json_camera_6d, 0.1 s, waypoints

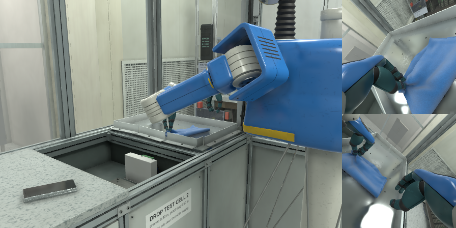R 220 -22 1506, -2 97 25, -63 -20 75, 30, tips 15 24 124, 21 69 125, 4 70 125. L -7 71 1467, 1 98 20, 37 18 -91, 0, tips 12 -34 124, 21 -47 124, 3 -46 124. Base. Camera 418, -1 -98 -21
{"right": {"position": [0.220, -0.022, 1.506], "rotation": [-0.779, 0.141, -0.611, -0.627, -0.202, 0.752], "gripper": 0.030, "thumb": [0.015, 0.024, 0.124], "index": [0.021, 0.069, 0.125], "middle": [0.004, 0.070, 0.125]}, "left": {"position": [-0.007, 0.071, 1.467], "rotation": [0.930, -0.081, 0.358, 0.367, 0.182, -0.912], "gripper": 0.000, "thumb": [0.012, -0.034, 0.124], "index": [0.021, -0.047, 0.124], "middle": [0.003, -0.046, 0.124]}, "base": [0.000, 0.000, 0.000]}

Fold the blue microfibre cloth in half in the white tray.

{"right": {"position": [0.225, -0.026, 1.506], "rotation": [-0.778, 0.140, -0.613, -0.628, -0.206, 0.750], "gripper": 0.031, "thumb": [0.015, 0.024, 0.125], "index": [0.021, 0.069, 0.125], "middle": [0.004, 0.069, 0.125]}, "left": {"position": [-0.008, 0.076, 1.470], "rotation": [0.928, -0.084, 0.363, 0.372, 0.189, -0.909], "gripper": 0.000, "thumb": [0.019, -0.068, 0.109], "index": [0.018, -0.025, 0.113], "middle": [0.006, -0.036, 0.118]}, "base": [0.000, 0.000, 0.000]}
